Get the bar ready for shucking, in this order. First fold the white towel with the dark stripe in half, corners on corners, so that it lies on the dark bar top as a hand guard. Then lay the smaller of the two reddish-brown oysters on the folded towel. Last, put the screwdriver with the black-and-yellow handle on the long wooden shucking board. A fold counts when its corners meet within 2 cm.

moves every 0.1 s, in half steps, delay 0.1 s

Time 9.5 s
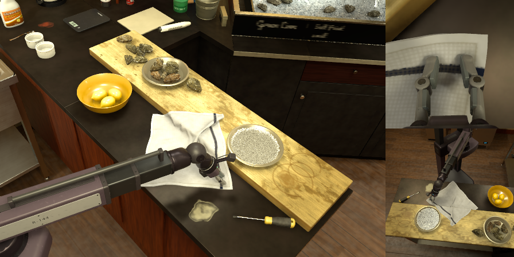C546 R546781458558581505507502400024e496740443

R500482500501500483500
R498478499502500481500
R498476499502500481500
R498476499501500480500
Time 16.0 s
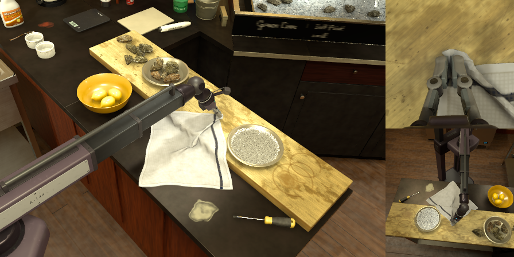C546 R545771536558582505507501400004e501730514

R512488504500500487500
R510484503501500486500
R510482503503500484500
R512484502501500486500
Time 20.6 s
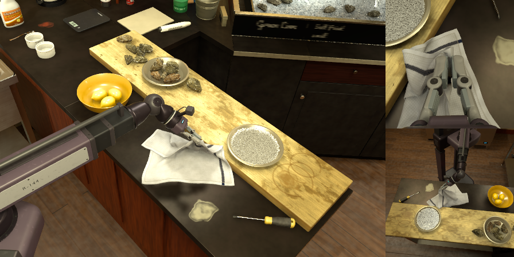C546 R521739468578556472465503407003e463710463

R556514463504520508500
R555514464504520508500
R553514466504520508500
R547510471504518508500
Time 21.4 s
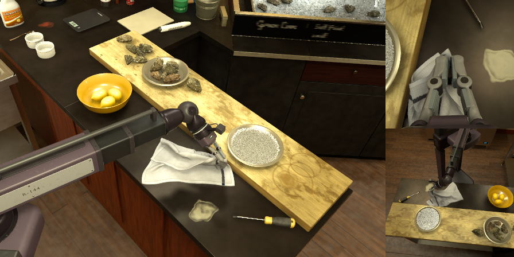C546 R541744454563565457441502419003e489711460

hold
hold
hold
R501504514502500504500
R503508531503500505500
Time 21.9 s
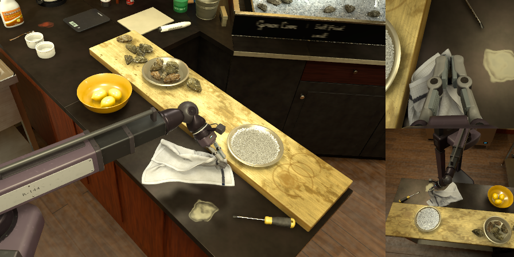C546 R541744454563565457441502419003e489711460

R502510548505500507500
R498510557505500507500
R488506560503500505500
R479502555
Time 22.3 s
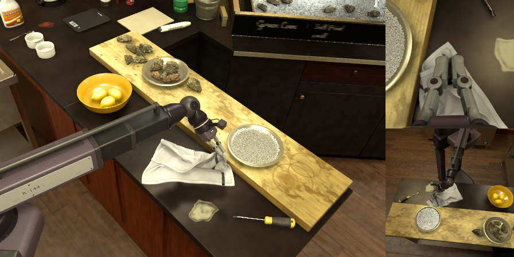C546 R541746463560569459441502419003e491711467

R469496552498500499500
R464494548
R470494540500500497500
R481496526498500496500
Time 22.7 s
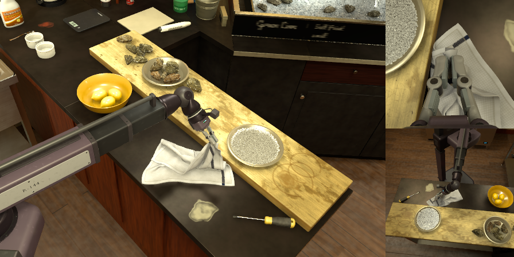C546 R535745475560569458441502419003e486710478

R490498512
hold
hold
hold
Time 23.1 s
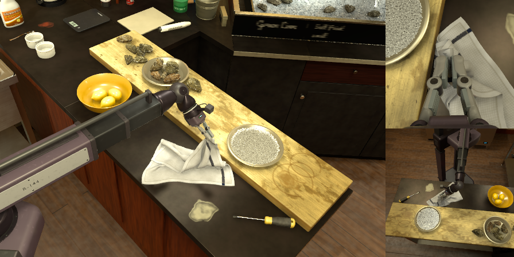C546 R532745479561567458441502419003e483711481

hold
hold
R500500500
R500506500
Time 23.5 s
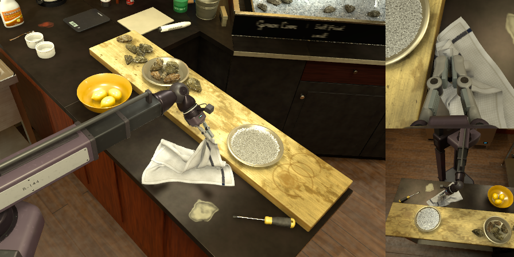C546 R532745479561567458441502419003e483711481

R500520500e502520501
R500536500e502534501
R500550500e503542500
R500558500e506544499
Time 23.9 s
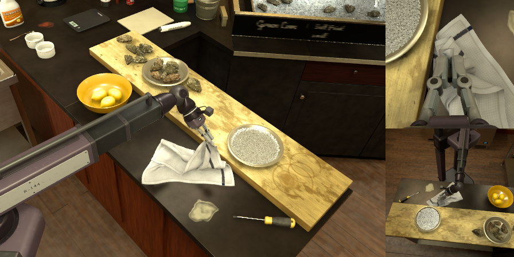C546 R532749479561567458441502419003e483715481

R500556500e506544499
R500550500e502542501
R500550500e502544501
R500548500e502542501
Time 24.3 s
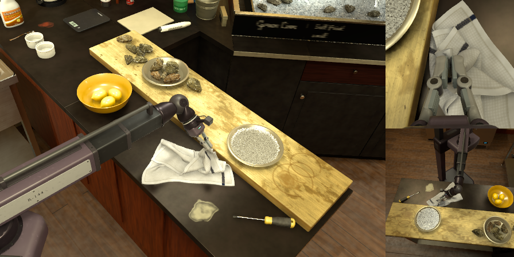C546 R532760478560569459441502419003e483725481

R500538500e497542503
R499522502e497526503
hold
hold
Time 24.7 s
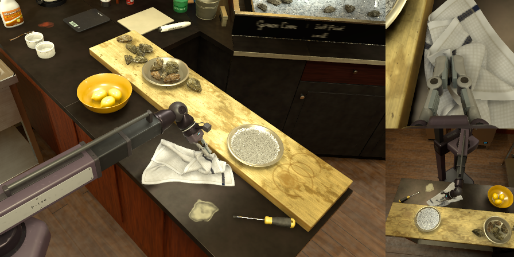C546 R532768479561567458441502419003e483733481

hold
hold
hold
R514500486
R527498470498500499500
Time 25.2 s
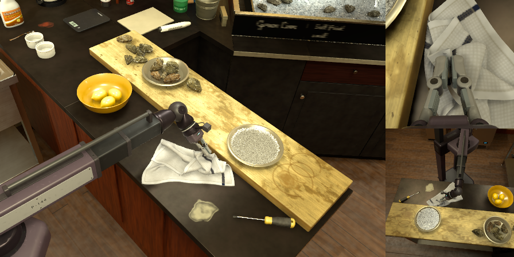C546 R532767479561567458441502419003e483733481

R536496459
R538496453500500497500
R536498455
R534502455500502500500
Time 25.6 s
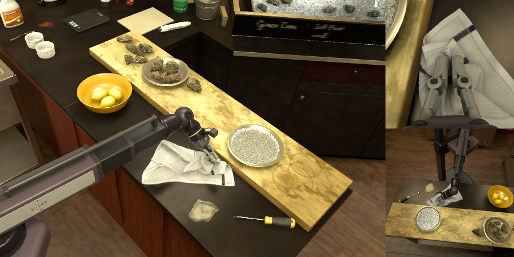C546 R539767470562566458442503419003e488733474

R533508460503500505500
R529512464505500509500
R524514470507500511500
R518516478508500512500
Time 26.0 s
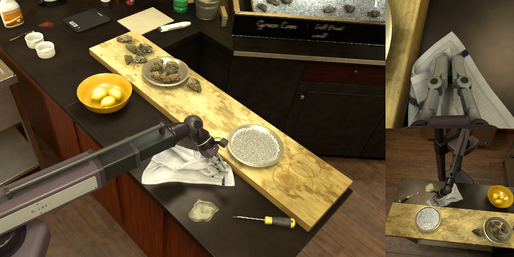C546 R546769461559570459441502419003e496733466

R518516478508500512500
R518516478508500512500
R518516478508500512500
R516516480507500513500
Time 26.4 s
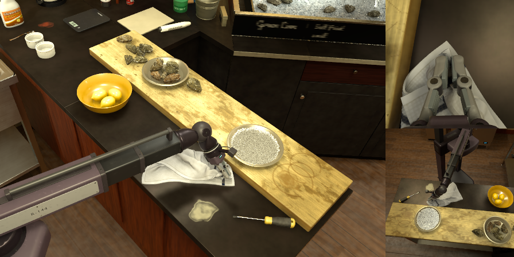C546 R550772456552577464441502419003e502733459

R513514487508500512500
R507512495507500511500
R503510500505500509500
R502508504505500507500
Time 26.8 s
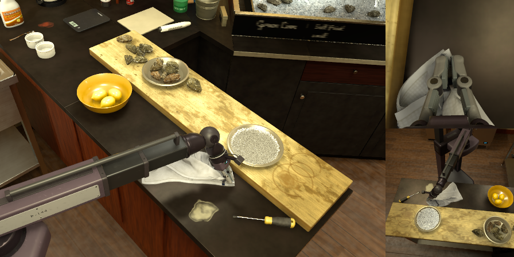C546 R553775453545583468441501419003e508733455

R501508506505500507500
R501508506505500507500
R501506506505500507500
R501506506505500507500
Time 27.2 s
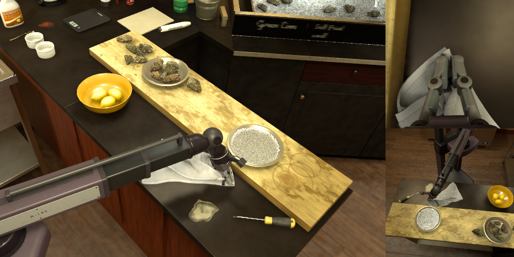C546 R553777454541587472441501419003e511733455

hold
hold
R500500500
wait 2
R506502499500500503500
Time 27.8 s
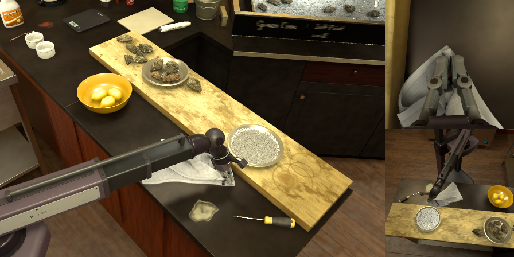C546 R553778455538589474441501419003e512733454

R510504500503500505509
hold
R503500500500500500516
hold
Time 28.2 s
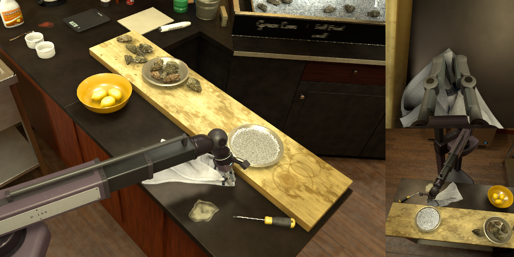C546 R554778455536590475441501419013e514733454

R502498501498500499507
R500494503495500493500
R499488502492500488500
R496484502490500484500
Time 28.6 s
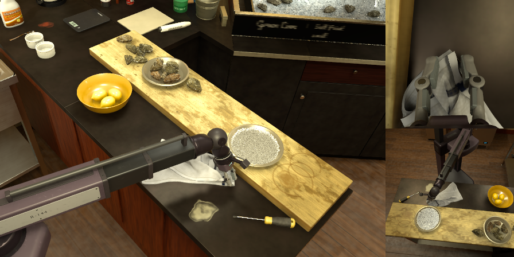C546 R555778455538589473441501419024e513733455

R497482503488500483500
R497480503488500483500
R497478503488500483503
R497476503488500483500
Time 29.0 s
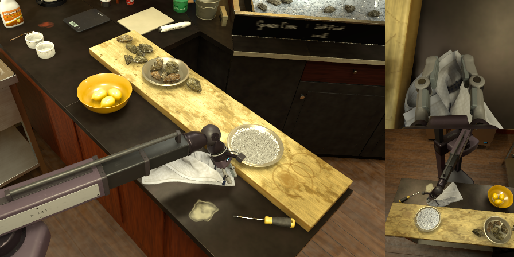C546 R554774455548581466441501419024e508733458

R497476500488500483504
R497478500490500484500
R499480502492500488500
R500488503495500493500
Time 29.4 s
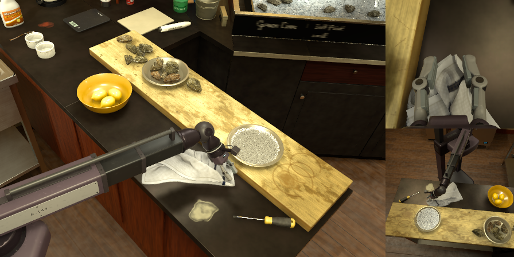C546 R554769456558571460441502419028e503733461

R499496502498500496500
R500500500
hold
R497500500
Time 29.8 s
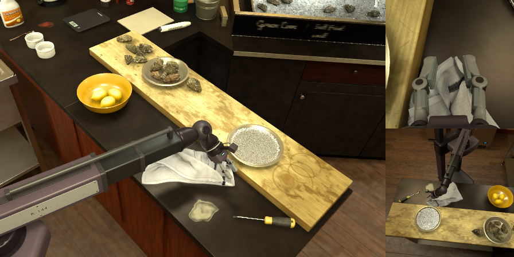C546 R554768456561568458441502419028e502733462

R482500506
R463500514500498500503
R443500523500498500503
R428502529502496501503
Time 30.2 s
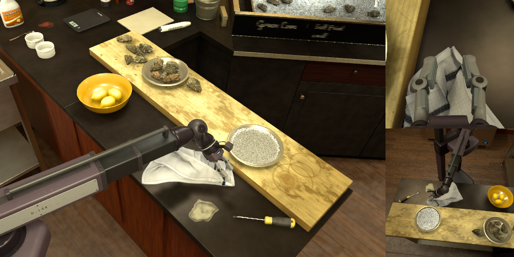C546 R548768458561568459442502418030e498733462

R417502533500496503495
R412500532499496502500
R415500535500496500500
R417502536502494501500
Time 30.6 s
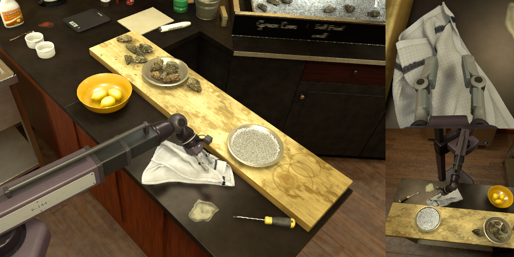C546 R530768465562568461445502417026e481733467

R417502536
R417502533502496501500
R417502533502494501500
R417502533502496501503
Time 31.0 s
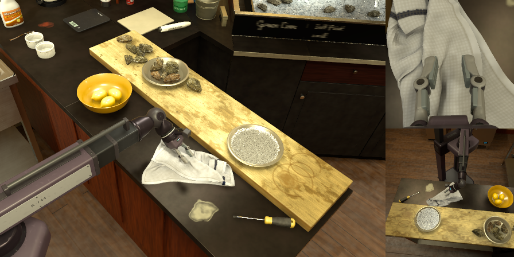C546 R511768473563569464448503415026e464733471

R417500533499496502500
R418500534499496502500
R420502533502496501495
R425502529502496501500
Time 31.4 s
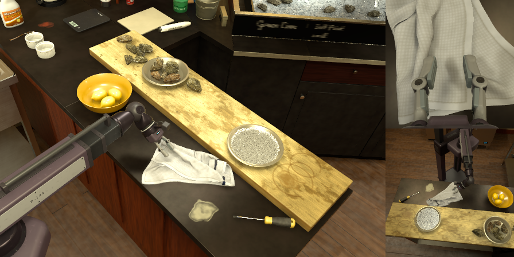C546 R492768480564569466451502413029e447733475

R441502522499496502500
R459500516
R481500508
hold
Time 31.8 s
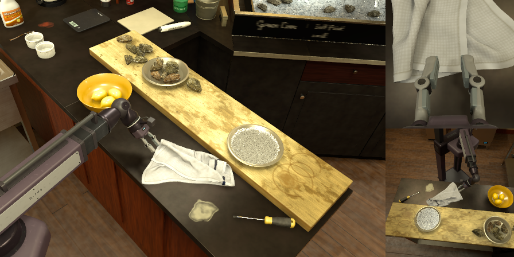C546 R480768485564569467453502412024e435733478

R502502501502500501500
hold
hold
R500508500e498510499
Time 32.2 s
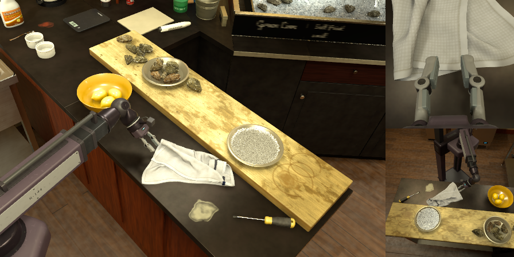C546 R480769485564569467453502412024e435733478

R500524500e498524499
R500532500e498534499
R500528500e498528499
hold
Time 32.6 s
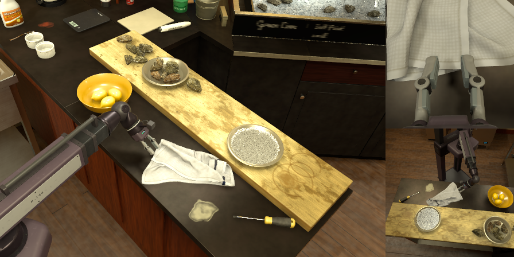C546 R480774485564570467453502412024e435737478

hold
hold
R501506498502500504500
R503512497505500509500
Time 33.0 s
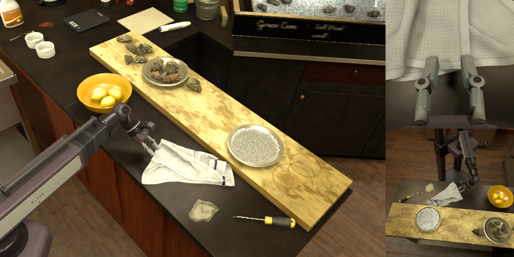C546 R480775485564570467453502412024e435739478

R501516496507500511500
R500514497504500511500
R501512498504500511500
R501512498505500509500
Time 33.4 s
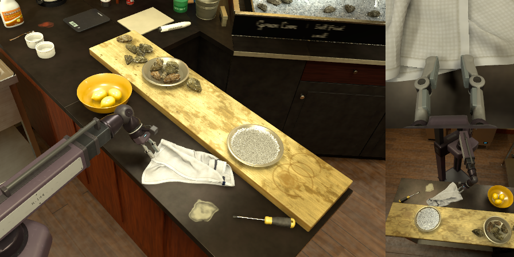C546 R481777484558576470452502412024e437739476

R500510500504500508500
R499508502504500508500
R499508502505500507500
R498508499503500505490
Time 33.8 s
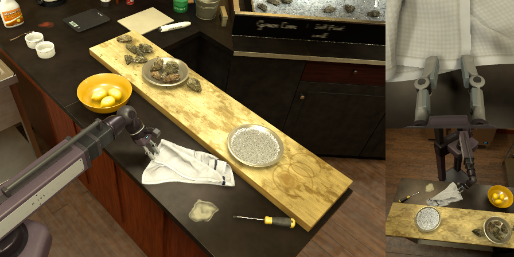C546 R481780484553580473452502412024e439739475

R498504499502500504490
R500502500500500503490
R502502501499500502491
R502502501500500500493
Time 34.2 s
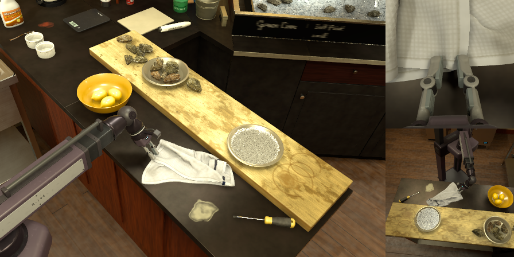C546 R480780484551582474452501412013e440739475

R502502501500500500495
hold
hold
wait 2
R501494498498500493490
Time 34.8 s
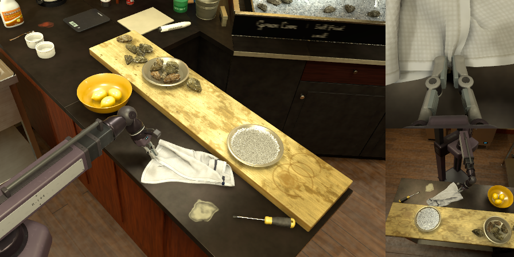C546 R480780484551582473452501412006e440739475

R503488497494502488500
R502484494493502487500
R501482496491502485500
R501480496493502484500
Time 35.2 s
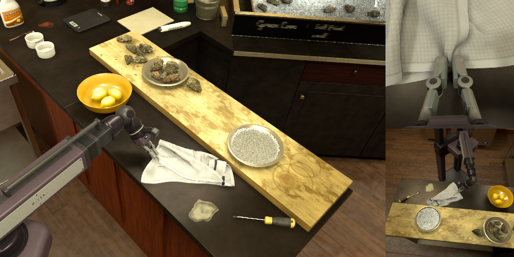C546 R481778483557577471452502412005e438739475

R501480496493504484500
R501482493493504487500
R499484494493502489500
R500490497496500492500
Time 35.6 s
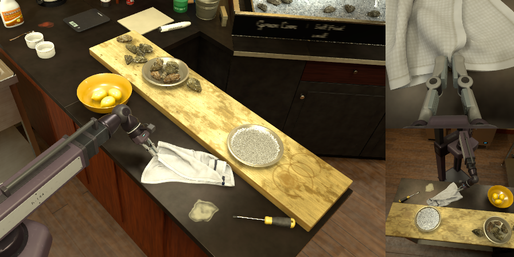C546 R481774482564569465450502413005e435739476

hold
hold
hold
R500506500502502504500
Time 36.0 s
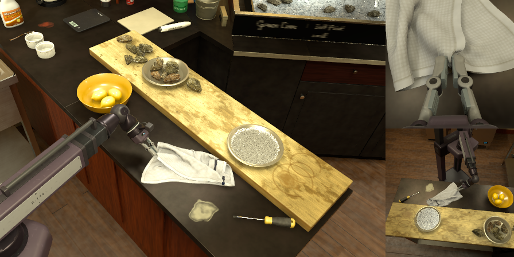C546 R481773481566566464450503413005e434739476

R500512500504502508500
R500514500505500509500
R500514500505500509500
R501514498505500509500
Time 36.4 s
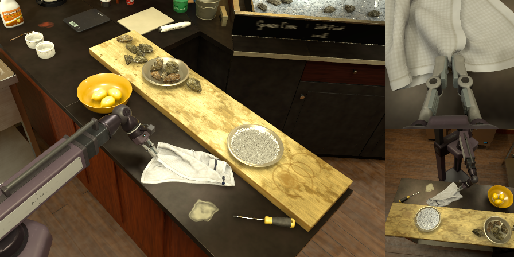C546 R481775481562571466450502414005e435739476

R503514500504500511500
R502514501504500511500
R500514503507500511500
R500512500505500509500
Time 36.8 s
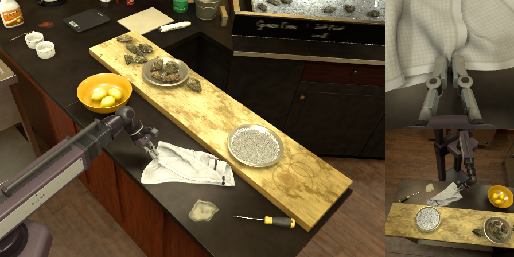C546 R481778482556577469450501414005e438739475

R500510500504500508515
R500506500503500505505
hold
R500500500500500500497
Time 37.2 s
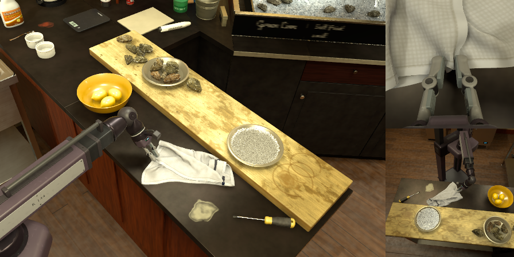C546 R481780482552580471450502414010e440739474

hold
hold
hold
R500498500498500496500
R502494501497500495495
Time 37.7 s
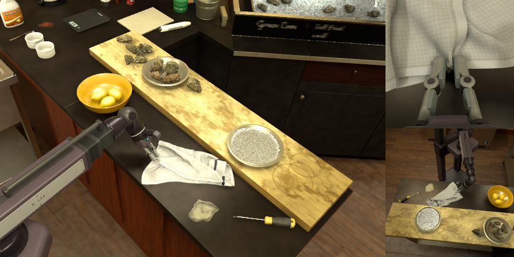C546 R481779482552580471450502414008e440739474

hold
hold
hold
hold
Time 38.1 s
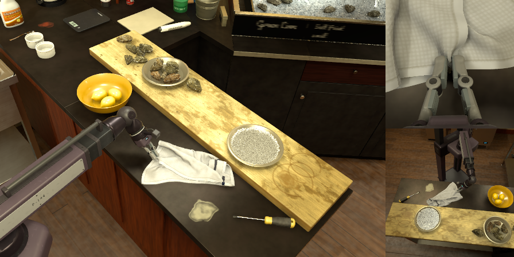C546 R481779482554579470450501414005e439739474

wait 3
R497500500500500500514
R497500500500500500523
R500498500
R500496500500500497500
